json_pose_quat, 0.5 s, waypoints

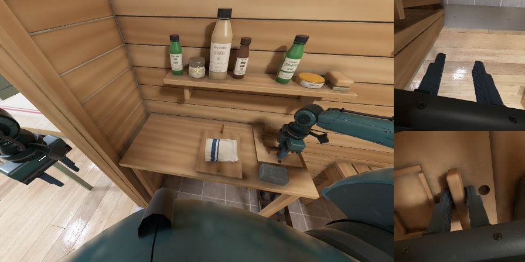R 366 -439 27, 0 0 -100, -92 38 0, 21. L 373 327 130, 0 0 -100, -84 54 0, 39. Base. Head -12 46. Camera 108 -17 515, 68 -15 -72, -21 -98 0
{"right": {"position": [0.366, -0.439, 0.027], "rotation": [0.001, -0.555, 0.832, 0.001], "gripper": 0.021}, "left": {"position": [0.373, 0.327, 0.130], "rotation": [0.000, -0.478, 0.878, -0.002], "gripper": 0.039}, "base": [0.000, 0.000, 0.000], "head": [-0.210, 0.802]}

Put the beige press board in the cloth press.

{"right": {"position": [0.365, -0.438, 0.032], "rotation": [0.001, -0.557, 0.831, 0.001], "gripper": 0.000}}
